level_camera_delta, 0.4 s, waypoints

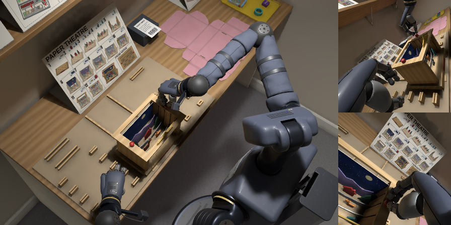R 68 1176 757, 0 100 2, -81 -1 59, 3, tips 15 38 125, 24 56 126, 6 56 126, -10 40 66, -21 40 59. L -90 1181 438, 1 90 44, -1 44 -90, 31, tips 15 -23 124, 24 -70 125, 6 -69 125, -10 -40 66, -21 -39 60. Base. Camera 2194, 6 85 52, 100 -7 0

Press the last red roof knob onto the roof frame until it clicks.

R500497499500500500499t500500500i500500500m500500500r500500499l500500500 L500499499500500500501t500500500i500500500m500500500r500500500l500500500 B500500500
